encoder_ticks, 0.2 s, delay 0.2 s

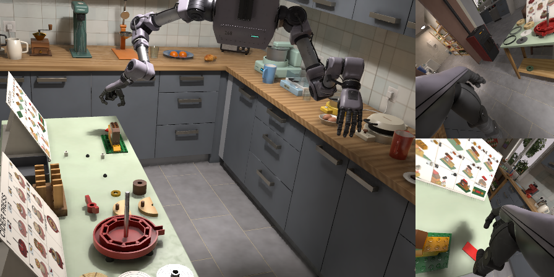R joints -48 60 118 10 -83 131, 219 -563 980, 0 0 -100, -4 -100 0, 29, tips 16 15 110, 24 76 110, 5 44 74, -11 40 66, -27 38 59. L joints 31 27 97 27 -90 3, 593 424 1178, 0 0 -100, -100 0 0, 96, tips 15 12 123, 26 -105 124, 5 -106 125, -16 -106 122, -40 -102 103. Torso joints 794. Base. Camera 2134 123 1730, -91 -10 -40, -16 98 10
1504,2727,3393,2161,1108,3538,29,16,15,110,24,76,110,5,44,74,-11,40,66,-27,38,59,2396,2358,3151,2357,1026,2084,96,15,12,123,26,-105,124,5,-106,125,-16,-106,122,-40,-102,103,794,0,0,2048

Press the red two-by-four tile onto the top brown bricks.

1636,2519,3223,2087,1094,3483,21,16,23,109,23,67,108,5,43,73,-11,40,65,-27,38,58,2396,2358,3151,2356,1027,2084,96,15,12,123,26,-105,124,5,-106,125,-16,-106,122,-40,-102,103,794,0,0,2048
